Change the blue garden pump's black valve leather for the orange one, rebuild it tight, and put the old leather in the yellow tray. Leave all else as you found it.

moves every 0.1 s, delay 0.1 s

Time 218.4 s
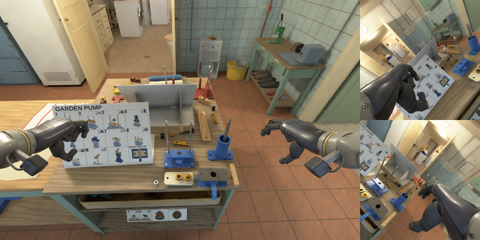C542 R574599327491595529471470591075t515502625i524592625m507591625r490540566l479539560e608618247 L433597326509595528473530408020t517477606i517428608m506457574r490460566l479461560e382551220 E500543

B499478501
L504499498500500501500 B498467502
B497457502
L506498499 B497448503
B497442503
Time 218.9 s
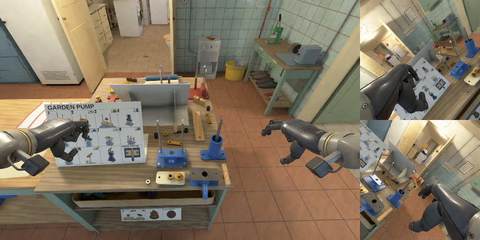C542 R575599327492595529471470591075t515502625i524592625m507591625r490540566l479539560e610619246 L434598326509596528473530408020t517477606i517428608m506457574r490460566l479461560e383550220 E500543

B496438503
B496437503
B496437503
B496440503
B497445503
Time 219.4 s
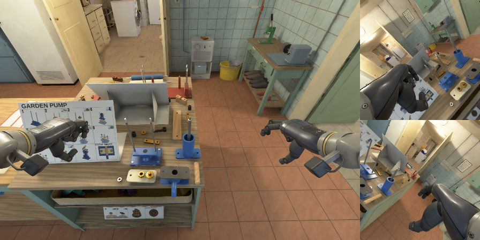C542 R573599327491595529471470591075t515502625i524592625m507591625r490540566l479539560e608618247 L433597326508596528473529408020t517477606i517428608m506457574r490460566l479461560e381551220 E500543

B498452503
B498460502
B498470502
B498481501
B499492501
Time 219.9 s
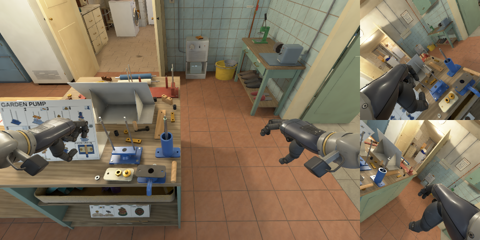C542 R573599327491595529471470591075t515502625i524592625m507591625r490540566l479539560e607618247 L432597326508596528473529408020t517477606i517428608m506457574r490460566l479461560e380551220 E500543

B500496503
L497500499 B500493509
B500486517
B501479524
B501473531
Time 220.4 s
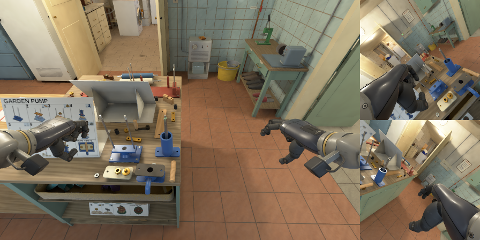C542 R574598327492595529471470591075t515502625i524592625m507591625r490540566l479539560e610618247 L433598326509596528473530408020t517477606i517428608m506457574r490460566l479461560e383551220 E500543

B501468537
B501464543
B502459549
B502454555
B503449561
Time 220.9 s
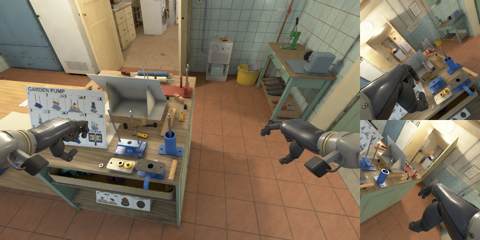C542 R574599327491595529471470591075t515502625i524592625m507591625r490540566l479539560e609618247 L433597326508596528473530408020t517477606i517428608m506457574r490460566l479461560e382551221 E500543

B504446565
B504442569
B504439573
B504436576
B505434579
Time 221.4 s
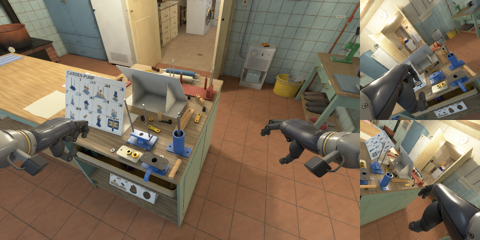C542 R574599327491595529471470591075t515502625i524592625m507591625r490540566l479539560e609618247 L433597326508596528473530408020t517477606i517428608m506457574r490460566l479461560e382551221 E500543

B505432581
B505431582
B505430583
B506429584
B506429584
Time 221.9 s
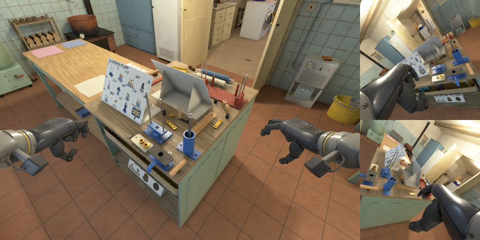C542 R574599328491595529471470591075t515502625i524592625m507591625r490540566l479539560e609618248 L433597326508595528473530408020t517477606i517428608m506457574r490460566l479461560e381551221 E500543

B505431583
B505432582
B505434579
B505436577
B504438574
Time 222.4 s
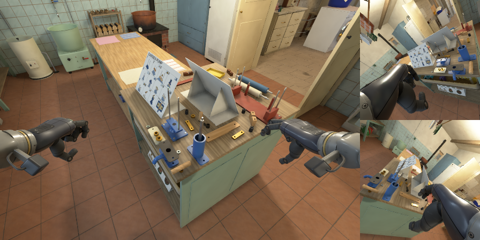C542 R573599328491595529471470591075t515502625i524592625m507591625r490540566l479539560e608618248 L433597326508596528473530408020t517477606i517428608m506457574r490460566l479461560e381551221 E500543

B503441570
B503445565
B503449561
B503453556
B502458550
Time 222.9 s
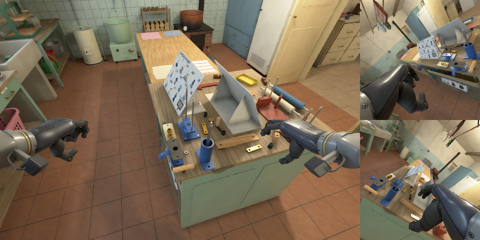C542 R573599327491595529471470591075t515502625i524592625m507591625r490540566l479539560e608618248 L433597326508596528473530408020t517477606i517428608m506457574r490460566l479461560e381551221 E500543

B502463544
B501468539
B501473532
B500478525
B500484518
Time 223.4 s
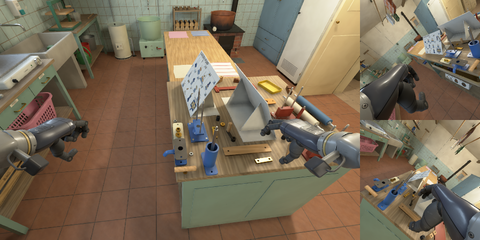C542 R573599327491595529471470591075t515502625i524592625m507591625r490540566l479539560e608618247 L433597326508596528473529408020t517477606i517428608m506457574r490460566l479461560e381551220 E500543

B500491512
B500496505
B500497501
B500494499
B500490500
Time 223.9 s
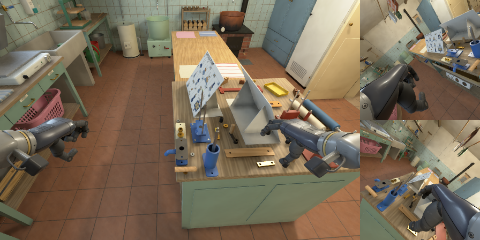C542 R574599327491595529471470591075t515502625i524592625m507591625r490540566l479539560e609618247 L433597326508596528473529408020t517477606i517428608m506457574r490460566l479461560e382551220 E500543

B500485500
B500479500
B500475500
B500471500
B500467500
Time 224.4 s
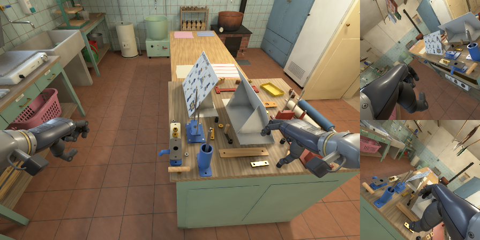C542 R574599327491595529471470591075t515502625i524592625m507591625r490540566l479539560e609619247 L433597326508596528473530408020t517477606i517428608m506457574r490460566l479461560e382551220 E500543

B500463500
B500459500
B501455500
B501452500
B500449500
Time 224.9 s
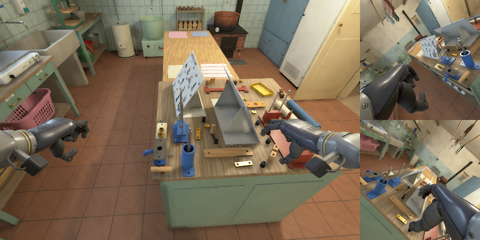C542 R574599327492595529471470591075t515502625i524592625m507591625r490540566l479539560e609618247 L433597326509596528473530408020t517477606i517428608m506457574r490460566l479461560e382551220 E500543

B500446500
B500442500
B500439500
B500437500
B501436500
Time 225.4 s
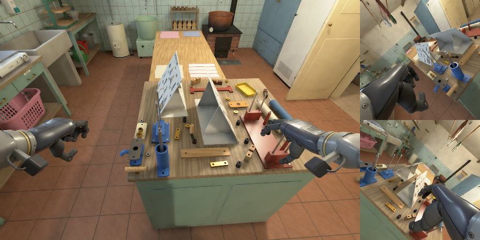C542 R574599327491595529471470591075t515502625i524592625m507591625r490540566l479539560e609618247 L433597326508596528473530408020t517477606i517428608m506457574r490460566l479461560e382551220 E500543

B501433500
B500431500
B500430500
B500430500
B500428500
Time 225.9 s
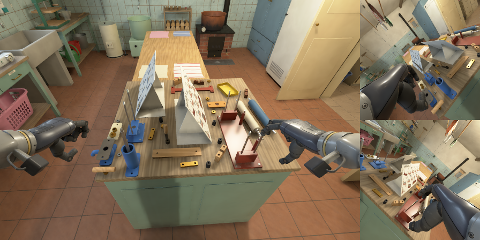C542 R574599327491595529471470591075t515502625i524592625m507591625r490540566l479539560e609618247 L433597326508596528473529408020t517477606i517428608m506457574r490460566l479461560e382551220 E500543

B500427500
B501427501
B501428501
B500428500
B500429500
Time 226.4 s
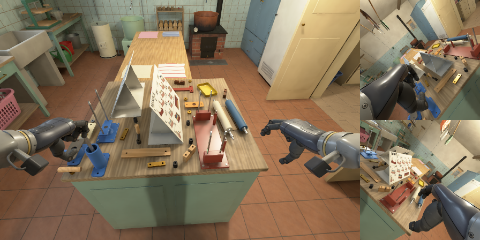C542 R573599327491595529471470591075t515502625i524592625m507591625r490540566l479539560e608618247 L433597326508596528473529408020t517477606i517428608m506457574r490460566l479461560e381551220 E500543

R500499498 B501430500
B501431500
B500432500
B500434500
B500436500
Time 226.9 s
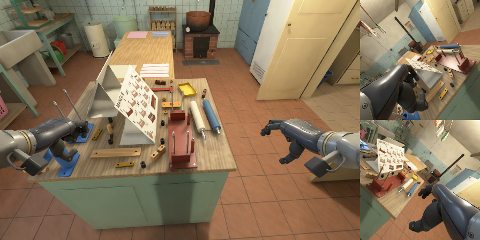C542 R574599327491595529471470591075t515502625i524592625m507591625r490540566l479539560e608618247 L433597326508596528473529408020t517477606i517428608m506457574r490460566l479461560e381551220 E500543

B500438500
B500440500
B500443500
B500447500
B501450500
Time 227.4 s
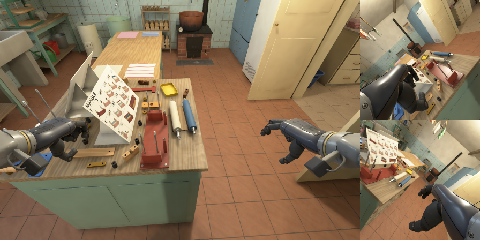C542 R573599327491595529471470591075t515502625i524592625m507591625r490540566l479539560e608618247 L433597326508596528473529408020t517477606i517428608m506457574r490460566l479461560e381551220 E500543

B501453500
B500457500
B500461500
B500465500
B500469500
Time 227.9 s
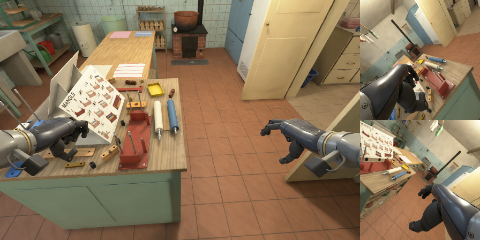C542 R573599327491595529471470591075t515502625i524592625m507591625r490540566l479539560e608618247 L433597326508596528473529408020t517477606i517428608m506457574r490460566l479461560e381551220 E500543

B500473500
B500477500
B500482500
B500486500
B500491500
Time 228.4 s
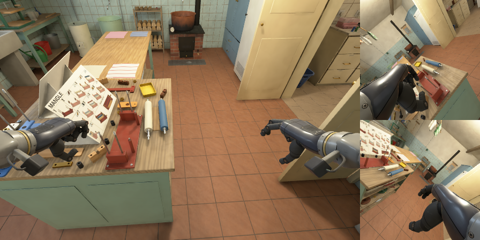C542 R573599327491595529471470591075t515502625i524592625m507591625r490540566l479539560e608618247 L433597326508596528473529408020t517477606i517428608m506457574r490460566l479461560e381551220 E500543

B500496500
B500497502
B500494507
B500489514
B501483521
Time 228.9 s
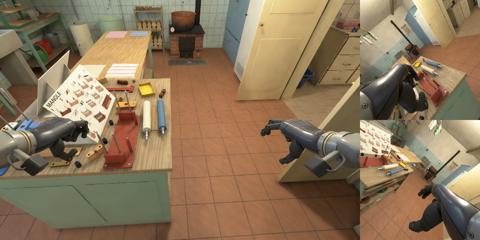C542 R574599327491595529471470591075t515502625i524592625m507591625r490540566l479539560e609618248 L433597326508596528473529408020t517477606i517428608m506457574r490460566l479461560e382551220 E500543

B501477528
B501472535
B501467541
B502462547
B502457553
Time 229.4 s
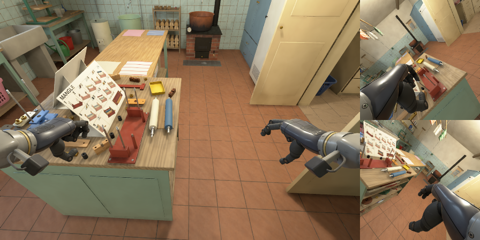C542 R574599327491595529471470591075t515502625i524592625m507591625r490540566l479539560e609619247 L433597326508596528473529408020t517477606i517428608m506457574r490460566l479461560e382551220 E500543

B502453558
B503449563
B504445567
B504442571
B504439575
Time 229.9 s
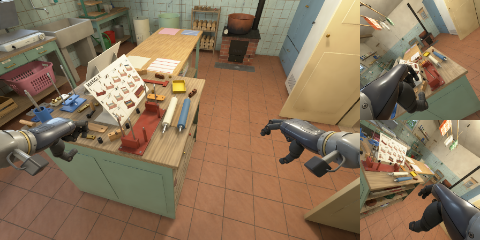C542 R574599328491595529471470591075t515502625i524592625m507591625r490540566l479539560e609618248 L433597326508596528473530408020t517477606i517428608m506457574r490460566l479461560e382551221 E500543

B504437578
B505435580
B505434582
B505432584
B505432584
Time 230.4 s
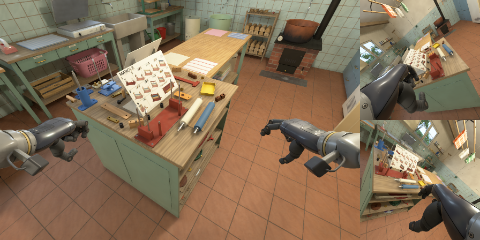C542 R574599328491595529471470591075t515502625i524592625m507591625r490540566l479539560e612618251 L433597326508595528473530408020t517477606i517428608m506457574r490460566l479461560e385551217 E500543

B505432584
B505433583
B505434582
B505435580
B505437578
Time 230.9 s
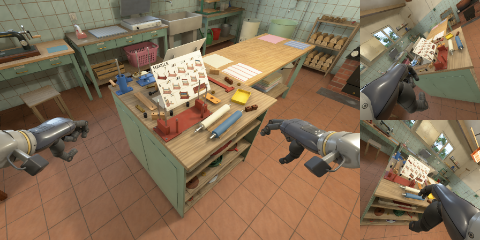C542 R574599328491595529471470591075t515502625i524592625m507591625r490540566l479539560e608618248 L433597326508595528473530408020t517477606i517428608m506457574r490460566l479461560e381551221 E500543

B504439575
B504442571
B504445567
B503449563
B502453558
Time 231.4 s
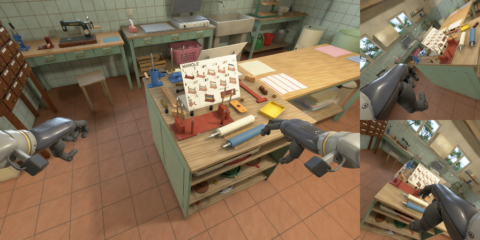C542 R573599328491595529471470591075t515502625i524592625m507591625r490540566l479539560e608618248 L433597326508596528473530408020t517477606i517428608m506457574r490460566l479461560e381551221 E500543

B502457553
B502462547
B501467541
B501472535
B501477528
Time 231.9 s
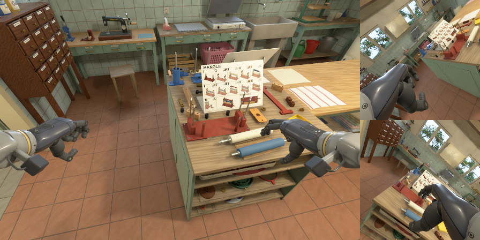C542 R573599327491595529471470591075t515502625i524592625m507591625r490540566l479539560e608618247 L433597326508596528473529408020t517477606i517428608m506457574r490460566l479461560e381551220 E500543

B500483521
B500489514
B500495507
B499497504
B497493507
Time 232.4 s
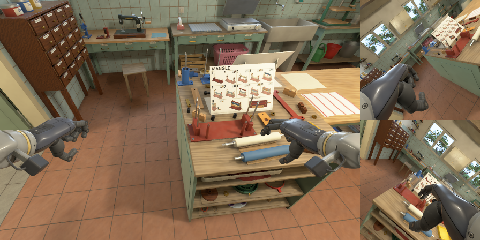C542 R573599327491595529471470591075t515502625i524592625m507591625r490540566l479539560e608618247 L432597326508596528473529408020t517477606i517428608m506457574r490460566l479461560e381551220 E500543

B495485515
B493477523
B491469530
B489463536
B488457542
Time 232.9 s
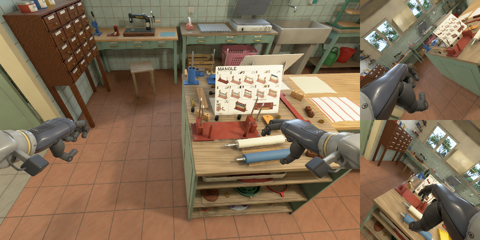C542 R574599327492595529471470591075t515502625i524592625m507591625r490540566l479539560e610619246 L433597326509596528473530408020t517477606i517428608m506457574r490460566l479461560e383550220 E500543

B487451548
B485446554
B484442559
B483438562
B483435564
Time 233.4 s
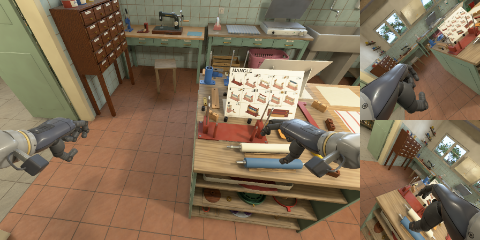C542 R574599327491595529471470591075t515502625i524592625m507591625r490540566l479539560e609618247 L433598326509596528473530408020t517477606i517428608m506457574r490460566l479461560e382551220 E500543

B482433566
B482431568
B482431568
B482432567
B482434566
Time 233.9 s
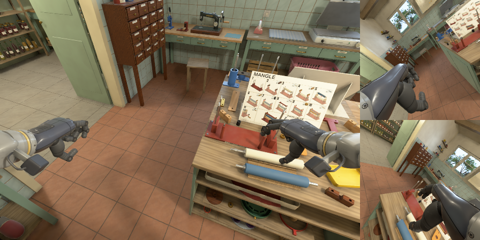C542 R574599328491595529471470591075t515502625i524592625m507591625r490540566l479539560e609618248 L433597326508596528473530408020t517477606i517428608m506457574r490460566l479461560e382551221 E500543

B483436564
B484439560
B485443556
B486448551
B487454546
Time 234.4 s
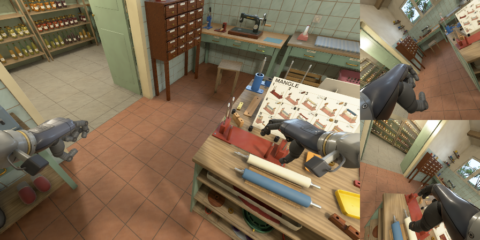C542 R573599328491595529471470591075t515502625i524592625m507591625r490540566l479539560e608618248 L433597326508596528473530408020t517477606i517428608m506457574r490460566l479461560e381551221 E500543

B488460541
B490466534
B492473527
B494480520
B496488512
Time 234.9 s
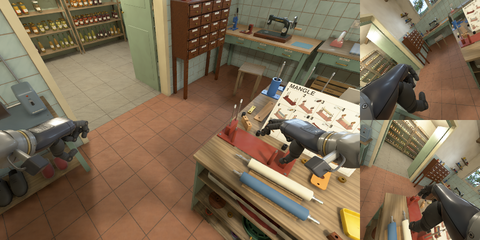C542 R573599328491595529471470591075t515502625i524592625m507591625r490540566l479539560e608618248 L433597326508596528473530408020t517477606i517428608m506457574r490460566l479461560e381551221 E500543

B498495505
hold
hold
hold
hold
